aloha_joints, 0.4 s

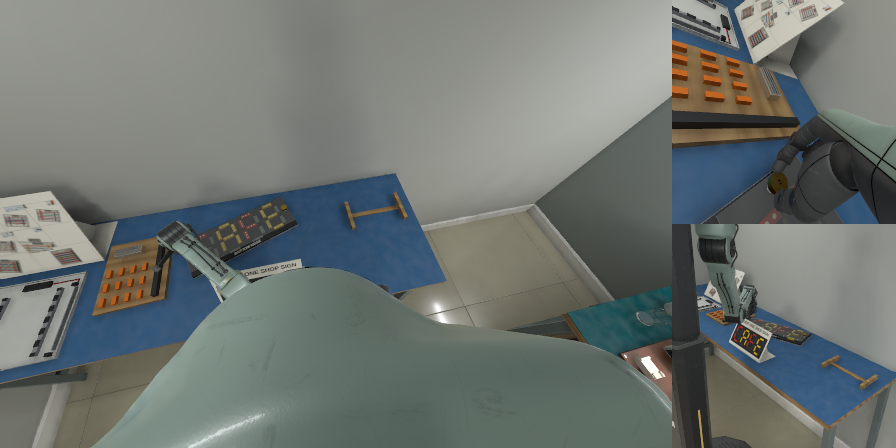R joints -39 27 72 4 -62 -6, 590 455 55, 0 1 -100, 72 70 1, 6, tips 11 38 148, 30 74 150, 8 54 83, -13 51 75. Torso joints 698. Base. Camera 96 -17 862, 50 -14 -86, -26 -96 0
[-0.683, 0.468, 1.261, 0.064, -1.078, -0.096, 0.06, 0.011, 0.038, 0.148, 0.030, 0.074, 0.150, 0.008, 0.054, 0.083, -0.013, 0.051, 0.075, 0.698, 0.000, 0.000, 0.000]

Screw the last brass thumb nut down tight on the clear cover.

[-0.684, 0.467, 1.262, 0.063, -1.079, -0.095, 0.00, 0.023, 0.045, 0.146, 0.023, 0.067, 0.148, 0.008, 0.054, 0.083, -0.013, 0.051, 0.074, 0.698, 0.000, 0.000, 0.000]
